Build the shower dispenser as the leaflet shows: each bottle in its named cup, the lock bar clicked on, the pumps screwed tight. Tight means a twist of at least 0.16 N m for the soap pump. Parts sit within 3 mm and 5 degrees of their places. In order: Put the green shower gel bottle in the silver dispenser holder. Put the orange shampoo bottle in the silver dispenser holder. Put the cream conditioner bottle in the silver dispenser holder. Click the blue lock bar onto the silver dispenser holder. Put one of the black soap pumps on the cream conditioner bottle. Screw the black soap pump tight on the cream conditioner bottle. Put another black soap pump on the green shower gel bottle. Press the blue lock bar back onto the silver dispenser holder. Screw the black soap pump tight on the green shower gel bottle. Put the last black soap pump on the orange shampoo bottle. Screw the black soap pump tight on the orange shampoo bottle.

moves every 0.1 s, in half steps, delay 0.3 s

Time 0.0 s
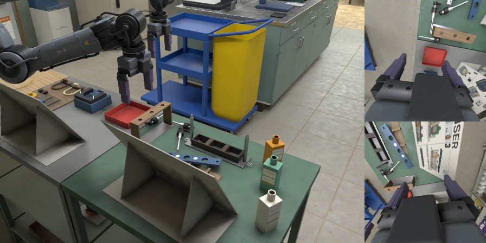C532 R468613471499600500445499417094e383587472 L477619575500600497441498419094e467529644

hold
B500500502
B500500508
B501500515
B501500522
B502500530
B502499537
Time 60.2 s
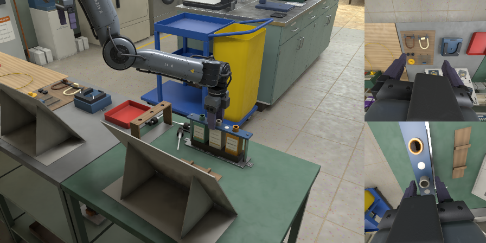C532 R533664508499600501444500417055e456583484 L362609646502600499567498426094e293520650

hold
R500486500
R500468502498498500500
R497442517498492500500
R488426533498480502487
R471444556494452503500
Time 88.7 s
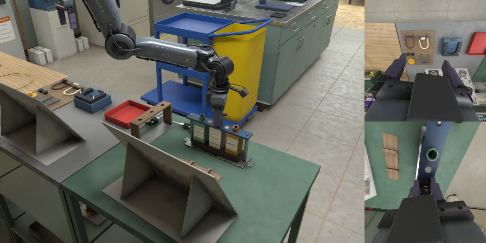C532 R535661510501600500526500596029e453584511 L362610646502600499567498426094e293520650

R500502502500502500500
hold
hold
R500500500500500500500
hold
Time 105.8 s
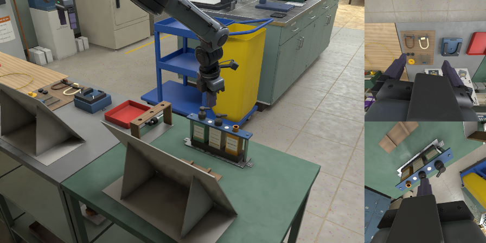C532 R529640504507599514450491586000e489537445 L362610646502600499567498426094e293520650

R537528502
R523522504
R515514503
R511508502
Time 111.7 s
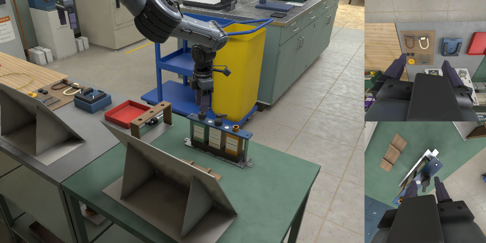C532 R520650519501600501467499595046e488553459 L362610646502600499567498426094e293520650

R500534502500500500460
R500532502500500500460
R500526500500500500460
R500514500
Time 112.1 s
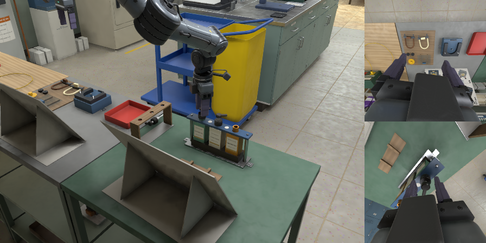C532 R520656519501600501468499595046e487556461 L362610646502600499567498426094e293520650

R500504500500500500469
hold
hold
hold
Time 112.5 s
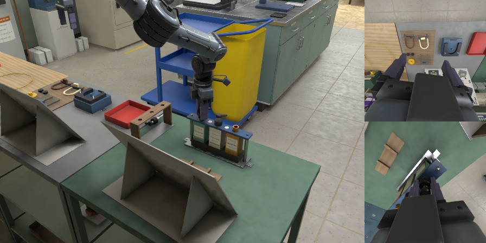C532 R520660519501600501468499595029e486557462 L362610646502600499567498426094e293520650

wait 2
R500502500500512500500
R500502500500534500500
R498502500500556498500
R498502500500576498500
R500502500500588500500
R500502500500590500500
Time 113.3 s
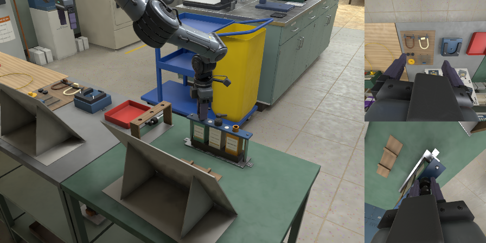C532 R520660520501600501485499599029e485558462 L362610646502600499567498426094e293520650

R500502500500590500500
R500504500500590500500
R500502500500590500500
R498502500500590500500
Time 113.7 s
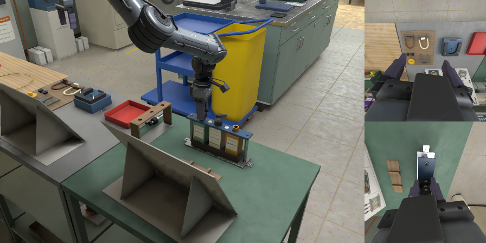C532 R521660520502600500548499588029e481562462 L362610646502600499567498426094e293520650

R498502500500590500500
R498504500500590500500
R500504500500590500500
R498502500500590502500
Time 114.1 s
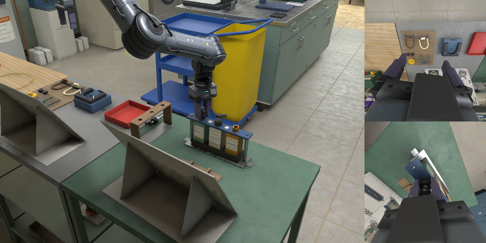C532 R522660519501600499593499537029e476567464 L362610646502600499567498426094e293520650

R498502500500590500500
R498502500500588500500
R498504500500588502500
R498504500500590502500
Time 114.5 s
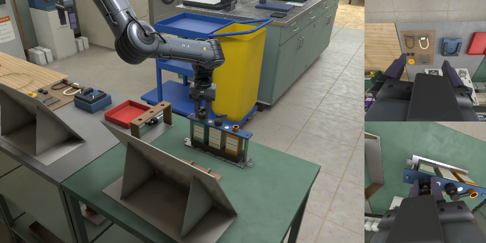C532 R522660519501600499598499478029e471571466 L362610646502600499567498426094e293520650

R498502500500590500500
R498502500500588500500
R498502500502588500500
R498504500502590500500
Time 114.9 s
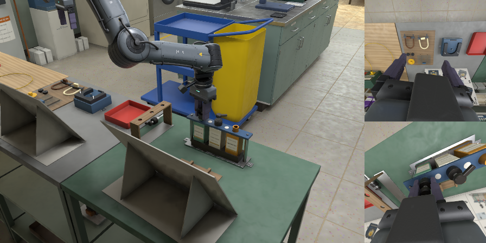C532 R522660518500600498555499416029e463578471 L362610646502600499567498426094e293520650

R498504502500590502500
R498502502500588502500
R498502502500588500500
R498502500502590500500
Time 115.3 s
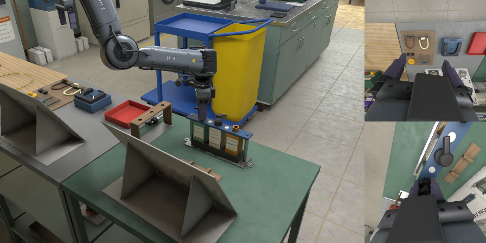C532 R521660517499600499489499401029e454583478 L362610646502600499567498426094e293520650

R498502500502590500500
R498502500500588500500
R500502502500588500500
R500504500500590500500
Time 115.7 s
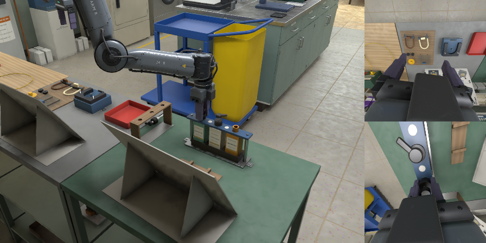C532 R520660517498600501429499430029e445586486 L362610646502600499567498426094e293520650

R498502500500590500500
R498502500500588498500
R498502500498588500500
R500502500498590500500
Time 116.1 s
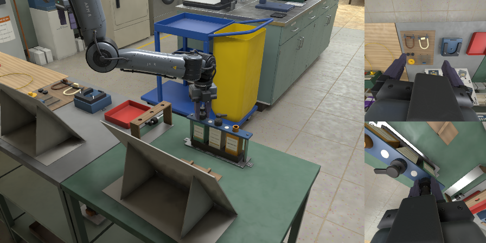C532 R520660518499600502400499491029e439587492 L362610646502600499567498426094e293520650

R498502502500590500500
R498502500500586500500
R500502502500574500500
R500502502500558500500
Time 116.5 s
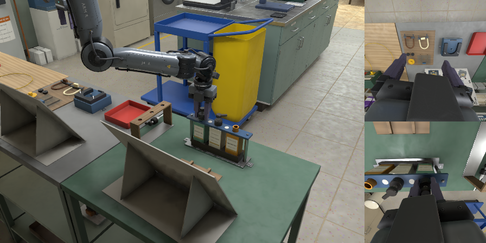C532 R520660518500600501412499548029e436588494 L362610646502600499567498426094e293520650

R498502500500534500500
R498502500500512500500
hold
hold
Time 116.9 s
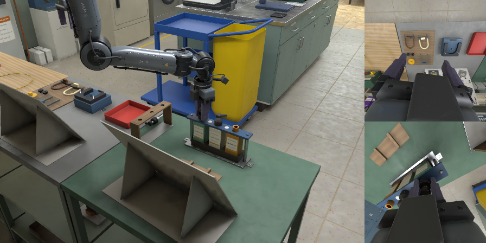C532 R520660519501600501454499589029e434588498 L362610646502600499567498426094e293520650

R500502500500500502540
R500502500500500502540
R498502500500498500540
R498502500500498500540
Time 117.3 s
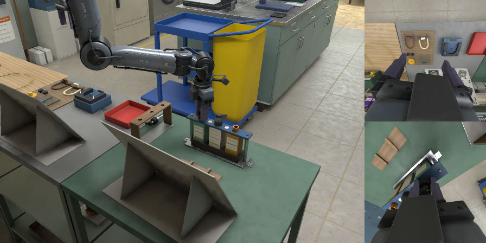C532 R520660519501600501457499590029e434588498 L362610646502600499567498426094e293520650

R500502500500500500540
R502500502500500500538
hold
R500500500
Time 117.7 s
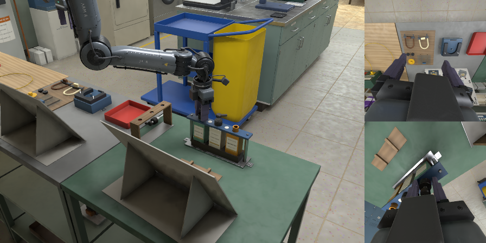C532 R519661519501600501457499590051e434588498 L362610646502600499567498426094e293520650

hold
hold
R500500500500488500500
R500498500500466500500
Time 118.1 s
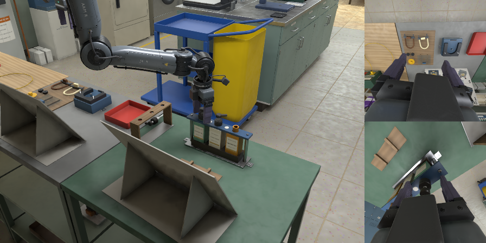C532 R520661519501600501457499590075e434588498 L362610646502600499567498426094e293520650

R502496500500438500500
R502496500500410500500
R502498500500392500500
R500498500500386500500
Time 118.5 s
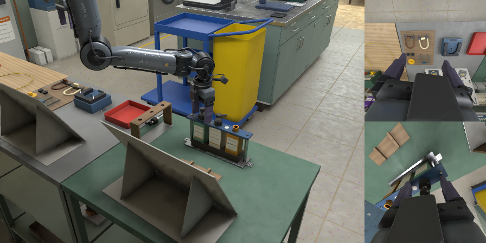C532 R519660519501600501441499581075e434588497 L362609646502600499567498426094e293520650

R500498500500386500500
R500500500500386500500
R500502500500386502500
R500500498500388502500
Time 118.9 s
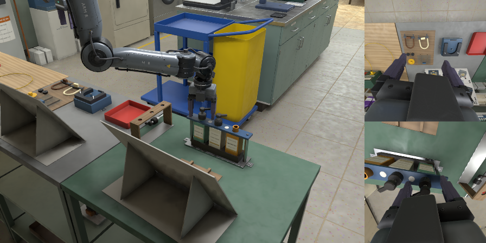C532 R520660518500600501400500500075e437588492 L362610646502600499567498426094e293520650

R500498500502388502500
R500500500500386502500
R500500500500386500500
R502500500500388500500
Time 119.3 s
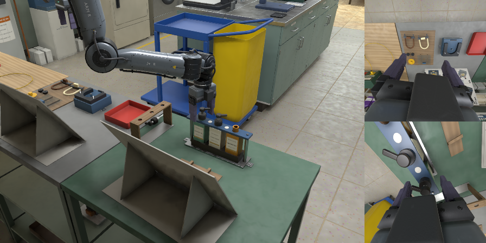C532 R520660517499600500428499430075e441587489 L362610646502600499567498426094e293520650

R500502500500388502500e553480458
R500500500500386502500
R500500500500386502500
R500500502500388502500
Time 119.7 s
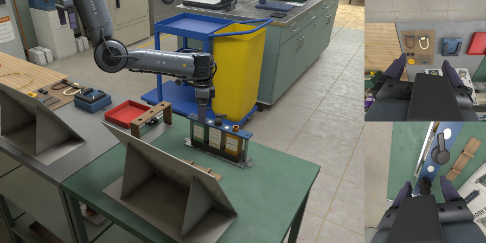C532 R521660517499600499520499402075e452583480 L362609646502600499567498426094e293520650

R500498502502388500500e555462458
R500500500502386500500
R500500498500386500500
R500498502500386500500
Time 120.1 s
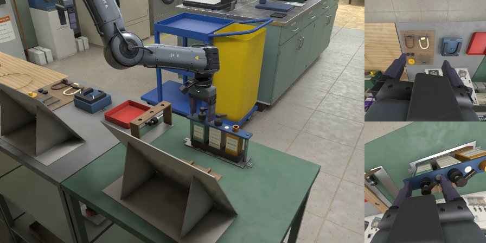C532 R522660518500600498582499443075e461579473 L362609646502600499567498426094e293520650

R500500502500386502500
R500500500500386502500e534472488
R500500500500386500500
R500502500500386500500
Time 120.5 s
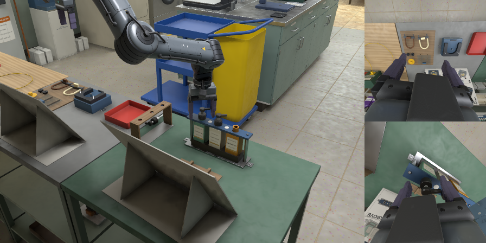C532 R522660519501600499596499528075e472570465 L362610646502600499567498426094e293520650

R500502500500398500460
R500502500502420500460
R500502500502448500460
R500500500500478500500
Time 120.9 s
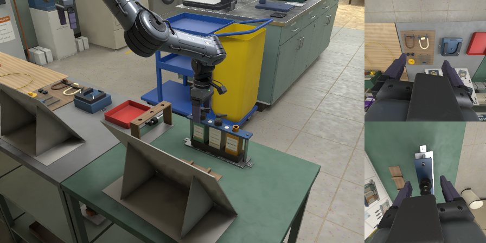C532 R521660520501600500540500591075e480564463 L362610646502600499567498426094e293520650

hold
R500500500500500500460
R500500500500500500460
R500500500500500500462
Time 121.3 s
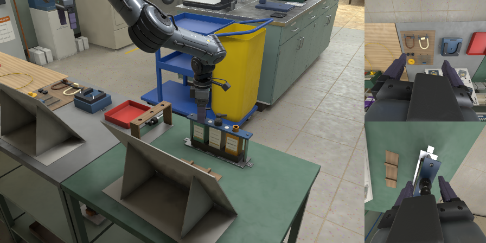C532 R520660520501600501509499600052e483561462 L362610646502600499567498426094e293520650

hold
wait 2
R500502500500512500500
R500502500500534500500
R500504500500556500500
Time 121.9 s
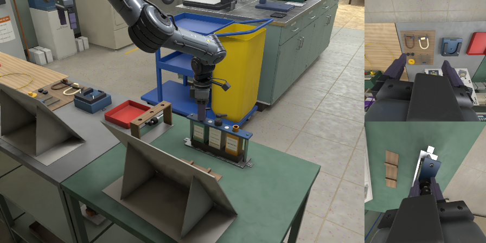C532 R520660520501600501509499600029e483561462 L362610646502600499567498426094e293520650

R500504500500576500500
R498504500500586500500
R498504500500590500500
R500502500500590500500
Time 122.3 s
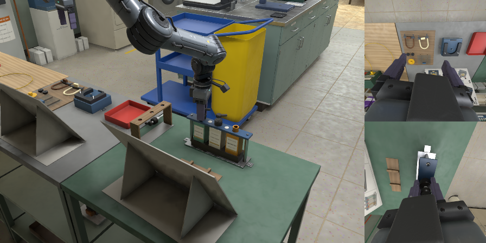C532 R521661520501600500533499595029e481562463 L362610646502600499567498426094e293520650

R500502500500590500500
R498504500500590500500
R498504500500590502500
R498502500500590502500
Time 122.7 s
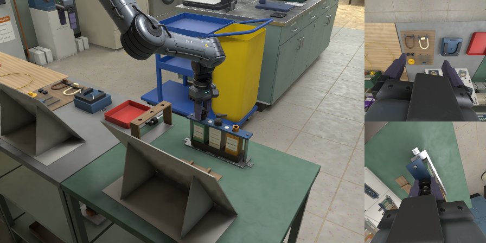C532 R522661520502600499589499546029e475568464 L362610646502600499567498426094e293520650

R498502500500590500500
R498504500500590500500
R498504500500590502500
R498504500500590502500
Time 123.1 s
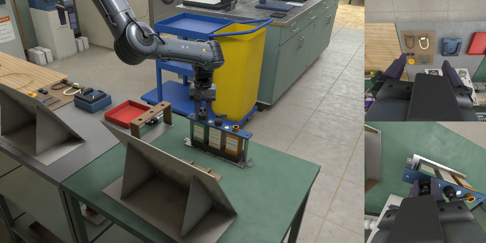C532 R522661519501600498598499479029e469573467 L362610646502600499567498426094e293520650

R496504501502588500500
R496504501502588500500
R496502501500590502500
R496504501500590502500
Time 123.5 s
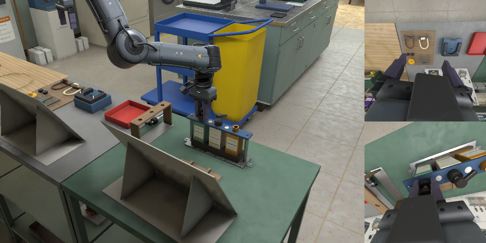C532 R522661518500600498562499422029e461578472 L362610646502600499567498426094e293520650

R496504503500588500500
R496504503502588500500
R498504500502590500500
R498504502502590500500
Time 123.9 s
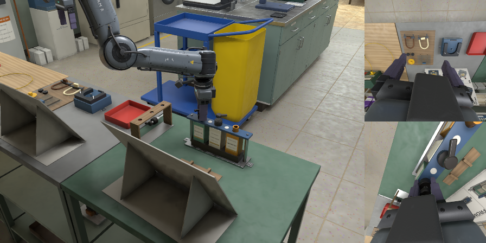C532 R521661517499600499499499400029e453583479 L362610646502600499567498426094e293520650

R496502503502590500500
R496502503502588500500
R498502502500588500500
R498504502500590500500
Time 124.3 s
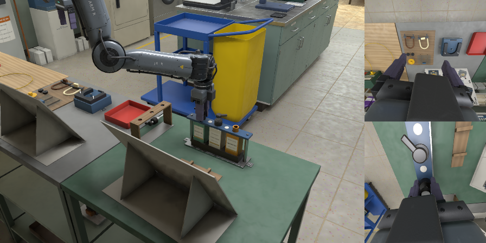C532 R521661517499600500442499418029e446586485 L362610646502600499567498426094e293520650

R498504502502588500500
R498502502502588500500
R498502502500590500500
R498502502500590500500
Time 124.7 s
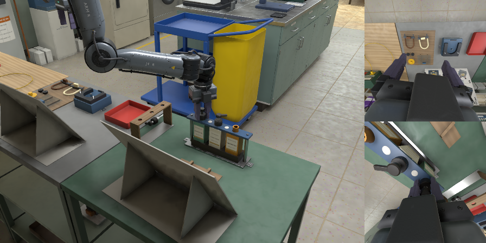C532 R520661517499600501402499481029e438588492 L362610646502600499567498426094e293520650

R498502502500588500500
R498502502500588500500
R500502502500590500500
R500504502500586500500
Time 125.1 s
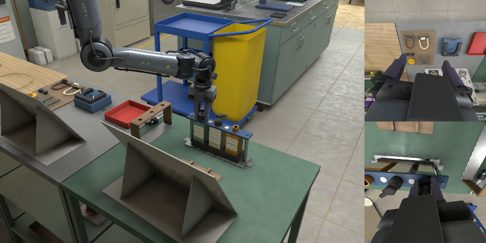C532 R519661518500600502412500548029e435588496 L362610646502600499567498426094e293520650

R500502502500578500500
R498502502500568500500
R500502502500556500500
R500502502500546500500
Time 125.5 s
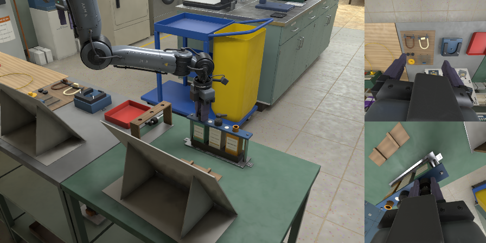C532 R520661519501600501460499592029e434588500 L362610646502600499567498426094e293520650

R500502502500538500500
R500504502500528500500
hold
hold
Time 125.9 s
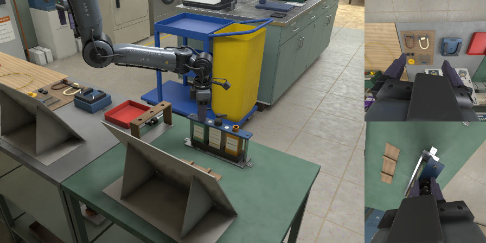C532 R520661520502600501500499600029e435588503 L362610646502600499567498426094e293520650

R500500500
hold
hold
hold
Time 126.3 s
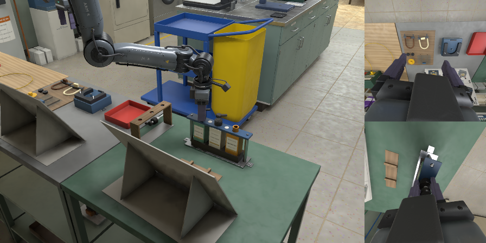C532 R520661520502600500509499600029e435588504 L362610646502600499567498426094e293520650

hold
R500500500500500500517
hold
hold
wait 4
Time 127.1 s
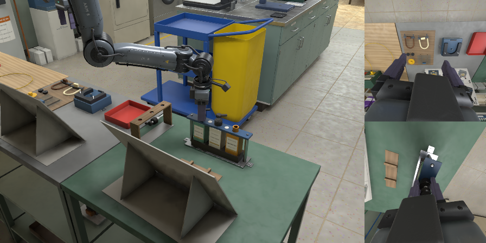C532 R520661520502600501509499600029e435588504 L362609646502600499567498426094e293520650

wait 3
R500486502
R500470502
R500456500e508500488
R498446500500500502496e513500481
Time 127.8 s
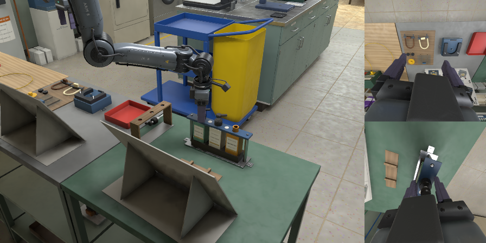C532 R520661520502600501509499600046e435588503 L362610646502600499567498426094e293520650

R486448513500498500500e505500473
R465460522500490498500e490502467
R437472546501470494507e465502466
R416478562502452487500e440502462
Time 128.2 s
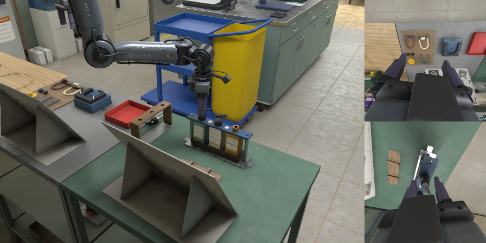C532 R520650520502600501509499600046e436588499 L362609646502600499567498426094e293520650

R407486570501444484500e430498462
R407494571499440482500e436492459
R410498575497438482500e457490453
R410502575495438483500e484490446
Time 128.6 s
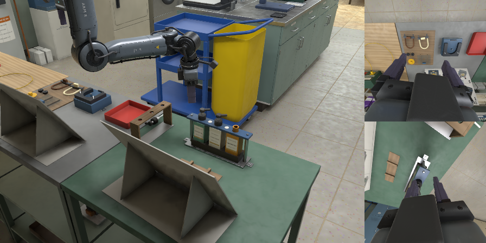C532 R505644531509600503482499598042e425588490 L362610646502600499567498426094e293520650

R412510575495440481500e511492449
R411522573493442481500e529496466
R415540570493450483500e520502498
R425558566494462487500e494504525
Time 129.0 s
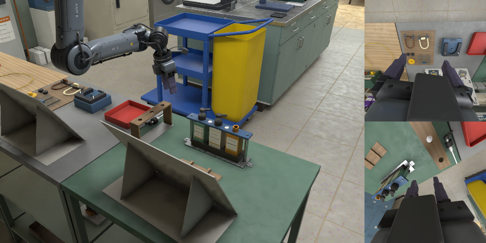C532 R484644547521598506439508579042e421586478 L362609646502600499567498426094e293520650

R440582553497480494500e455504543
R464596535500494498500e428500552
R486590513e432496549
R504574497e459494534
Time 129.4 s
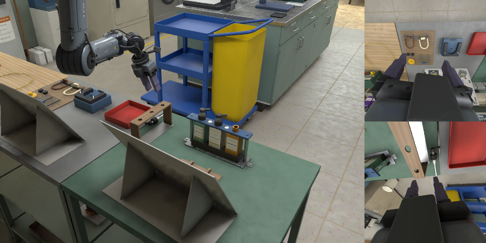C532 R466655562530595509418521554042e421586483 L362609646502600499567498426094e293520650

R512554490e483496517
R512536490e488498514
R509522494e486498515
R506514497e490498510
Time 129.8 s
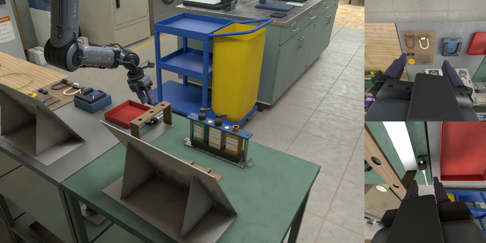C532 R464674564530595509418521553042e412586491 L362609646502600499567498426094e293520650

R503508495e495498505
R503504495
hold
R502502500
